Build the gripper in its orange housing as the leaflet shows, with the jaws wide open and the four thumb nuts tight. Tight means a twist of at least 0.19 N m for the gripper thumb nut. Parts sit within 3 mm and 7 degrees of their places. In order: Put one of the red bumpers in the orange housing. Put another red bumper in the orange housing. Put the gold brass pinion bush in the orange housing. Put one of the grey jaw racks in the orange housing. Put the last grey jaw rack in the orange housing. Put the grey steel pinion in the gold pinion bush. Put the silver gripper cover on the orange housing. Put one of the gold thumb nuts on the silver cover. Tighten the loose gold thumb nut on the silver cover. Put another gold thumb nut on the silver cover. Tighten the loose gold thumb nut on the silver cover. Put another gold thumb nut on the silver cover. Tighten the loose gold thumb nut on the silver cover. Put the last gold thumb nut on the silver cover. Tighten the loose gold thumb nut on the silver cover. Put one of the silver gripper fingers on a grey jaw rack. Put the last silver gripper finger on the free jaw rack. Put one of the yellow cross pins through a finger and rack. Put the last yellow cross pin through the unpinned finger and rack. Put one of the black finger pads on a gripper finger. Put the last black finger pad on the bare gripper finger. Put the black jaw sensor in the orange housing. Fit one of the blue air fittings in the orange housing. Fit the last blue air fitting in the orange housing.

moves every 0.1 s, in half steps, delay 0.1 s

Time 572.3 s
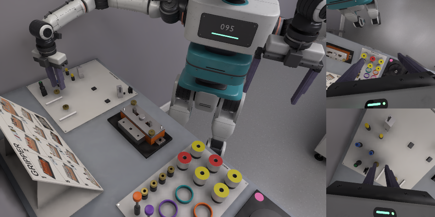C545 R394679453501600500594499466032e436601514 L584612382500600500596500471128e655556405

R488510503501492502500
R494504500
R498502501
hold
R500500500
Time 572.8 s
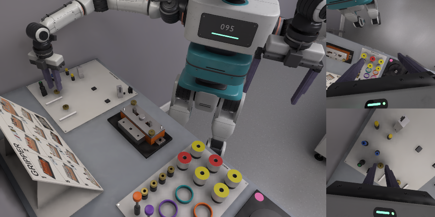C545 R390682454500600500596500472032e436602512 L584612382500600500596500471128e655556405

hold
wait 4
R499516498
R499530498
R502530499
R500518500
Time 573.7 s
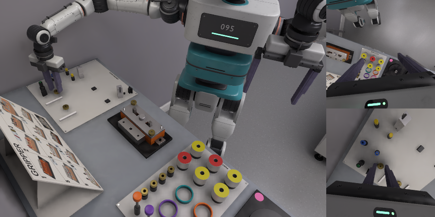C545 R390685454500600500596500472032e436603512 L584612382500600500596500471128e655556405

hold
hold
R500500500500500500469
hold
hold
hold
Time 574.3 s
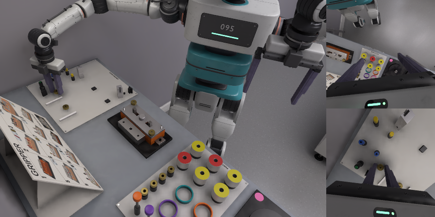C545 R390687454500600500596500472028e436604511 L584612382500600500596500471128e655556405

hold
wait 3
R512480497500490500500
R528462489500478500500
R556462477500458500500
R582474466500438500500
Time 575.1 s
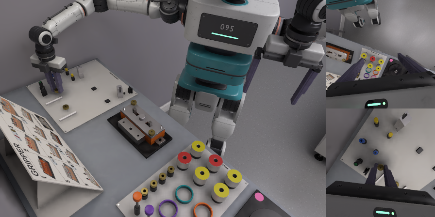C545 R393683453500600500598500480024e436602513 L584612382500600500596500471128e655556405

R594480463500430500500
R596480463501430498500
R596480463501430498500
R595480461499430498500
R595480461499430498500
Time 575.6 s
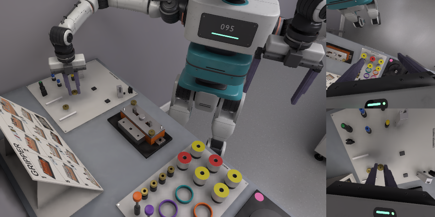C545 R417677443499600500591500541024e436600515 L584612382500600500596500471128e655556405

R596480463501430498500
R596482463501430498500e492516463
R595482461499430498500e494518454
R593480461500430500500e495518450
R594480463500430500500
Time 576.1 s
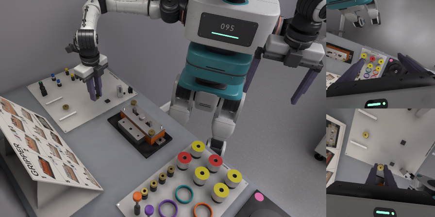C545 R443671432500600500545500589024e435605506 L584612382500600500596500471128e655556405

R595480461499430498500
R590484464501434498500
R567494472500450500500
R543506483500468500500
R527508491499482498500
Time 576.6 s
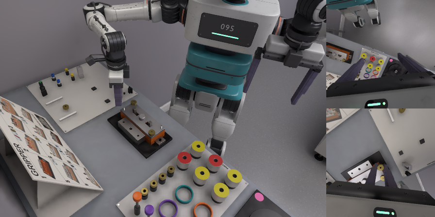C545 R466667422499600500486499599024e435611489 L584612382500600500596500471128e655556405

R515506494499490498500
R507504496
R502502499500498500500
R500500500
R500500500
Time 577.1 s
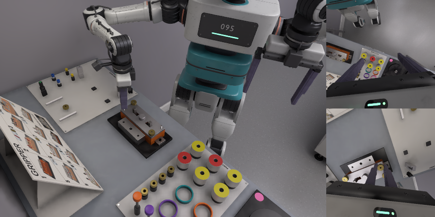C545 R471669421500600500476500597024e436612486 L584612382500600500596500471128e655556405

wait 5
R500502500
R500504500
R500508500
R500510500
R500512500
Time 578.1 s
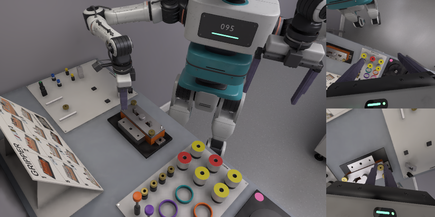C545 R471670421500600500476500597024e436612486 L584612382500600500596500471128e655556405

R500512500
R500510500
R500508500
R500506500
hold
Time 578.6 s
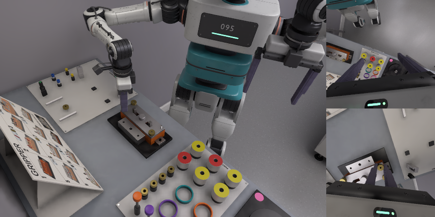C545 R471673421500600500476500597024e436613487 L584612382500600500596500471128e655556405

hold
R500502500500544500500
R500502500500590500500
R500502500500606500500
R500502500500608500500e500500500
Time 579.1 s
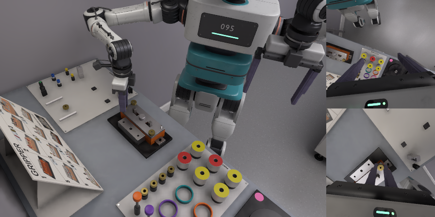C545 R471673421500600500519500598024e436614487 L584612382500600500596500471128e655556405

R500502500500608500500
R501502498500608500500
R499502498500608500500
R499502498500608500500
R499502498500608500500e499498502
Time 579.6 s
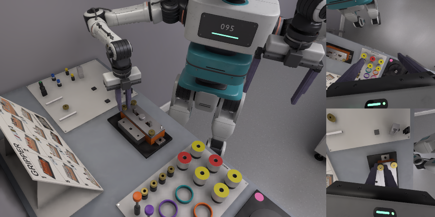C545 R471673421500600501593500536024e436614487 L584612382500600500596500471128e655556405

R499502498500608500500
R499502498500608500500
R499502498500608500500
R499502498500608500500
R499502498500606500500
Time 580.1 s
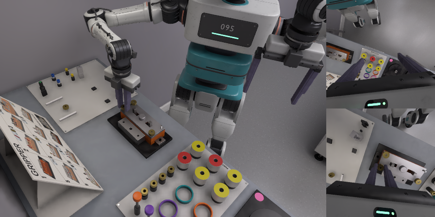C545 R471673421501600500579500439024e436615487 L584612382500600500596500471128e655556405

R499502498500606500500
R499502498500608500500e500498500
R499502498501608502500
R499502498501608502500
R500502500500608500500
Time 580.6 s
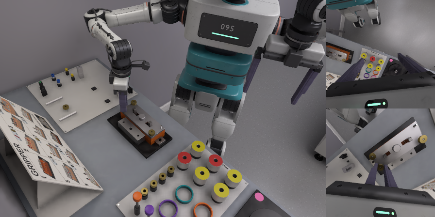C545 R471673421500600500491500400024e436615487 L584612382500600500596500471128e655556405

R500502500498602501510
R500502500500576500508
R500502500500546500500
R500502500500520500500
hold
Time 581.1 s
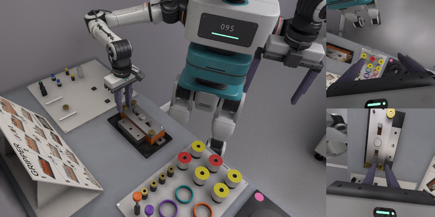C545 R471673421500600500429500430034e437617487 L584612382500600500596500471128e655556405

hold
R500500500500500500500
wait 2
R500500500500454500500
R499500498500410500500
R499500498500394500500e498488499
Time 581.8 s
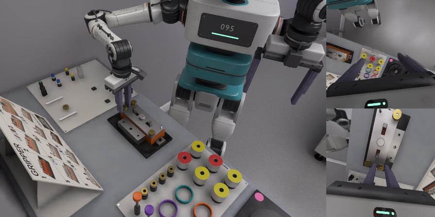C545 R471673421500600500446500416032e437617487 L584612382500600500596500471128e655556405

R500500500500392500500
R500498500500392500500
R500500500500394500500
R500500500500394500500
R500500500500392500500
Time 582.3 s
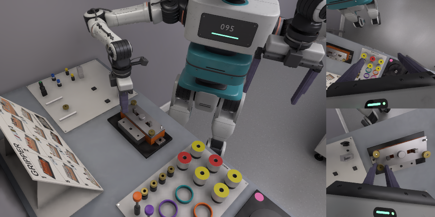C545 R471673421500600500543500410032e436615487 L584612382500600500596500471128e655556405

R500500500500392500500
R500500500500392500500
R500500500500392500500
R500500500500392500500
R500500500500392500500
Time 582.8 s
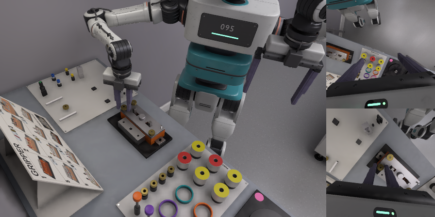C545 R471673421500600500599500489032e436615487 L584612382500600500596500471128e655556405

R500500500500394500500
R500500500500394500500e499494498
R500500500500392500500
R500500500500392500500
R500500500500392500500
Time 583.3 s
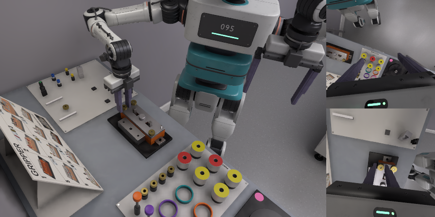C545 R471673421500600501562499579032e436614487 L584612382500600500596500471128e655556405

R500500500498392501500
R500500500498392501500
R500500500500394500500e498492501
R500500500500394500500
R498500501500392500500
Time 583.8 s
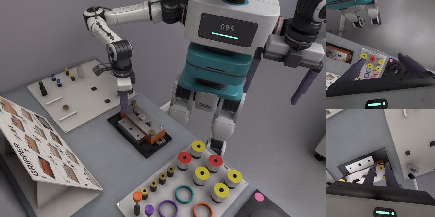C545 R471673420500600500466500594032e436613487 L584612382500600500596500471128e655556405

R500500500500392500500
R500500500500392500500
R500500500500392500500
R500500500498394501500
R500500500498400501500
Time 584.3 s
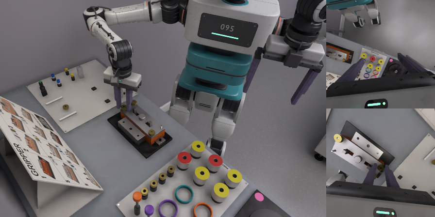C545 R471673421500600500402500521032e436613487 L584612382500600500596500471128e655556405

R500500500500438500500
R500500500500478500500
hold
R500500500500500500469
hold
hold
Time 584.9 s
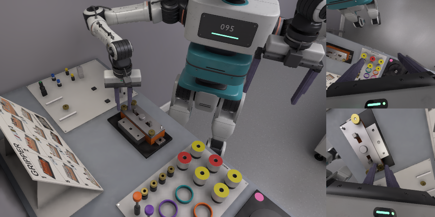C545 R471673421500600499402499483032e436613487 L584612382500600500596500471128e655556405

hold
hold
hold
R500500500500508500500
R500500500500544500500e499492498
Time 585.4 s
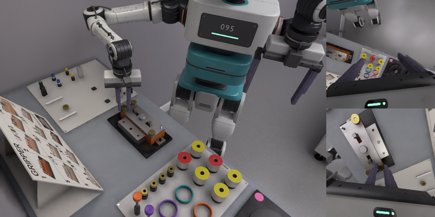C545 R471673421500600500401499483024e436613487 L584612382500600500596500471128e655556405

R500500500500584500500
R500500500500602500500
R500500500500604500500
R500500500500606500500
R500500500500606500500
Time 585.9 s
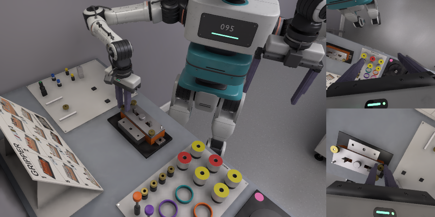C545 R471673421499600500420500560024e436612487 L584612382500600500596500471128e655556405

R500500500500606500500
R500500500500606500500
R502500499500606500500
R502500499500606500500
R502500499500604500500e499496498
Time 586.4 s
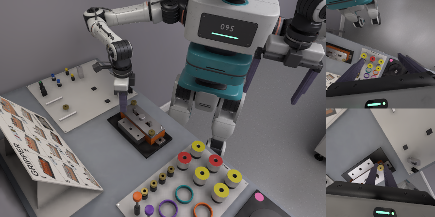C545 R471673421500600501508500600024e436614487 L584612382500600500596500471128e655556405

R502500499500604500500
R502500499500606500500
R501500498500606500500
R501500498500606500500
R501500498500606500500
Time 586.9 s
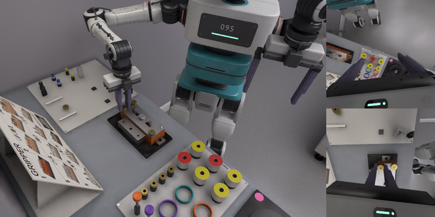C545 R471673421500600501588500548024e436614487 L584612382500600500596500471128e655556405

R499500498500606500500
R499500498498606501500
R499500498498606501500
R499500498500604500500e500498500
R499500498500604500500
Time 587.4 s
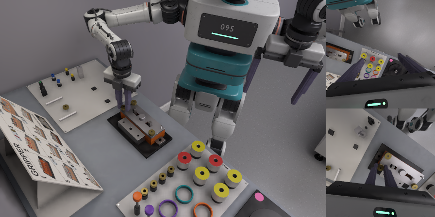C545 R471673421500600500588500453024e436615487 L584612382500600500596500471128e655556405

R499500498500606500500
R499500498500606500500
R499500498500606500500
R499500498500606500500
R499500498500606500500
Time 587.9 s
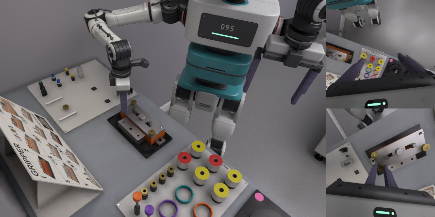C545 R471673421501600500508500400024e437616487 L584612382500600500596500471128e655556405

R499500498500606500500e499494498
R500500500500600500510
R500500500500574500508
R500500500500546500500
R500500500500522500500
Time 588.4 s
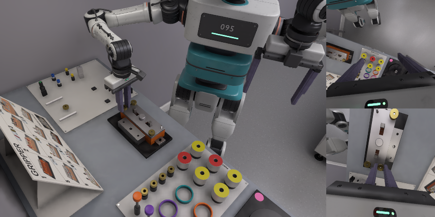C545 R471673421500600499432500427024e436616487 L584612382500600500596500471128e655556405

R500500500
hold
hold
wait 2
R500500500500454500500
R500500500500410500500
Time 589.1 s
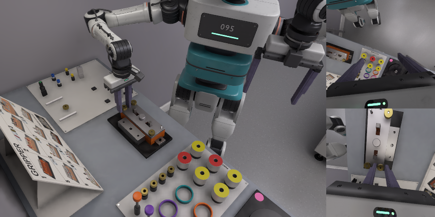C545 R471673421500600499430500428032e437616487 L584612382500600500596500471128e655556405

R500500500500394500500
R500500500500392500500
R500500500500392500500
R500500500500392500500
R500500500500392500500
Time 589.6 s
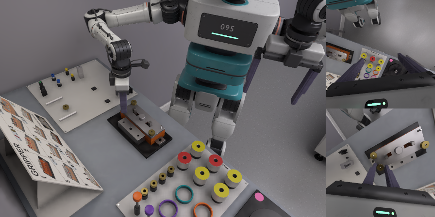C545 R471673421501600500523500403032e436616487 L584612382500600500596500471128e655556405

R500500500500392500500
R500500500500392500500e499490496
R500500500500392500500
R500500500498392501500
R500500500500392500500
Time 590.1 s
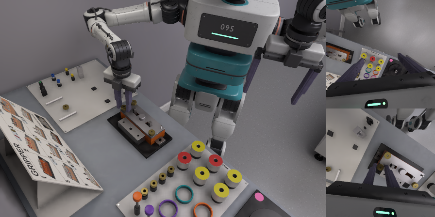C545 R471673420501600500595499468032e436614487 L584612382500600500596500471128e655556405

R498500501501392502500
R500500500500392500500
R500500500500392500500
R500500500500392500500
R500500500500392500500
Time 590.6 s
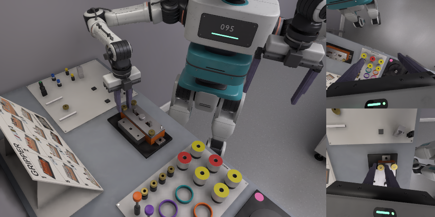C545 R471673421500600501577499564032e436614486 L584612382500600500596500471128e655556405

R500500500498392501500
R500500500498394501500e499490502
R500500500500394500500
R500500500500392500500
R500500500500392500500
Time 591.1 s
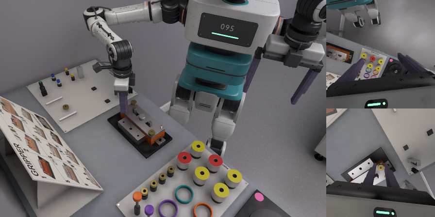C545 R471673421500600500486500599032e436613487 L584612382500600500596500471128e655556405

R498500501500392500500
R498500501500392500500
R500500500500392500500
R500500500500392500500
R500500500500392500500
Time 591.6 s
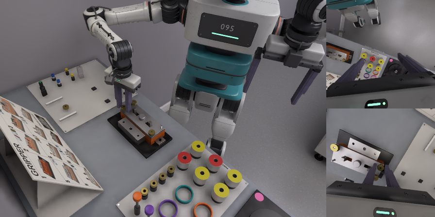C545 R471673421500600500408499540032e436613487 L584612382500600500596500471128e655556405

R500500500500400500500
R500500500500438500500
R500500500499478498500
hold
R500500500500500500468
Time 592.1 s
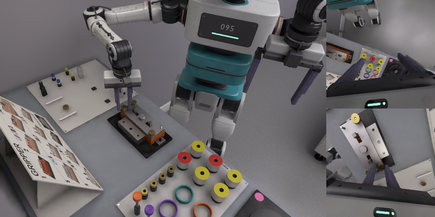C545 R471673421500600500402500482032e436613487 L584612382500600500596500471128e655556405

hold
hold
hold
hold
hold
R500500500500508500500
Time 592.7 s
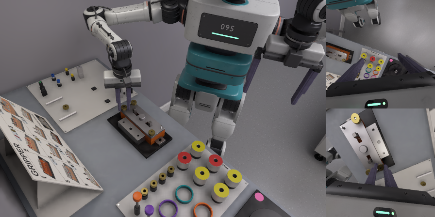C545 R471673421500600500402500482024e436613487 L584612382500600500596500471128e655556405

R500500500500546500500e499494498
R500500500500584500500
R500500500500602500500
R500500500500604500500
R500500500500606500500
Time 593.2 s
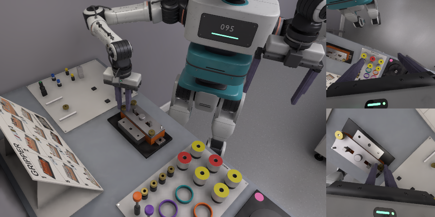C545 R471673421500600500406500534024e436612487 L584612382500600500596500471128e655556405

R500500500500606500500
R500500500500606500500
R500500500500606500500
R500500500500606500500e500498500
R500500500500604500500
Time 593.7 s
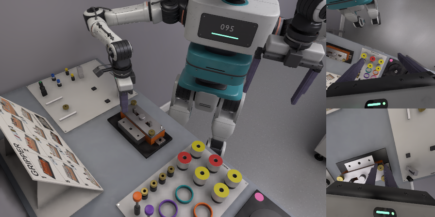C545 R471673421500600500478500597024e436614487 L584612382500600500596500471128e655556405

R500500500500604500500
R500500500500606500500
R500500500500606500500
R500500500500606500500
R500500500500606500500e499496498
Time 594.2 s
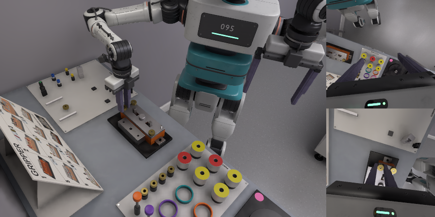C545 R471674421500600500569500572024e436614487 L584612382500600500596500471128e655556405

R500500500500606500500
R499500498500606500500
R499500498500606500500
R499500498500606500500
R500500500500606500500
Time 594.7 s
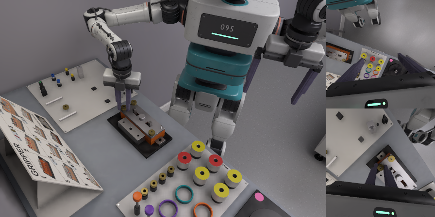C545 R471674421500600500598500481024e436615487 L584612382500600500596500471128e655556405

R500500500500604500500
R499500498500604500500
R499500498500606500500
R499500498500606500500e499496502
R500500500500606500500
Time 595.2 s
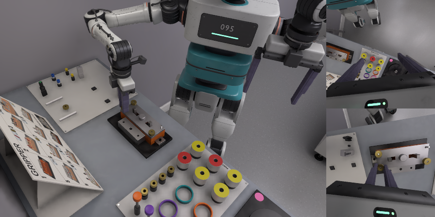C545 R471674421500600500537500407024e437616487 L584612382500600500596500471128e655556405

R500500500500606500500
R500500500500606500500
R500500500500600500510
R499500498500574500508
R499500498500544500500
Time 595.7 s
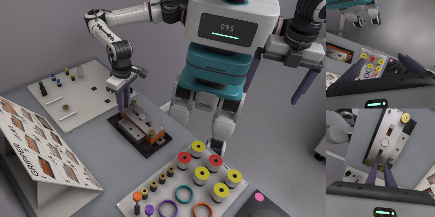C545 R471674421500600500444500417024e437616487 L584612382500600500596500471128e655556405

R500500500500522500500
hold
R500500500500500500500
hold
hold
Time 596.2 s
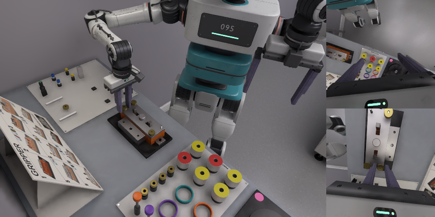C545 R471674421500600500428500431032e437617487 L584612382500600500596500471128e655556405

hold
R500500500500454500500
R500500500500410500500
R500500500500394500500
R500500500500392500500
R500500500500392500500e498492501
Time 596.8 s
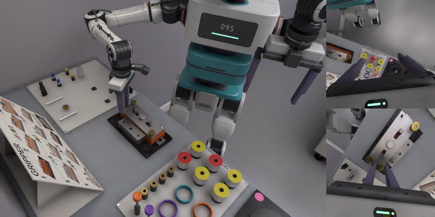C545 R471674420500600500483500402032e437616487 L584612382500600500596500471128e655556405

R500500500500392500500
R500500500500392500500
R500500500500392500500
R500500500500392500500
R500500500500392500500
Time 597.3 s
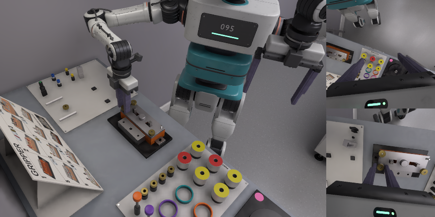C545 R471674420500600500575500434032e436615487 L584612382500600500596500471128e655556405

R500500500500392500500
R500500500500394500500e499494498
R501500502500394500500
R500500500500392500500
R500500500501392502500
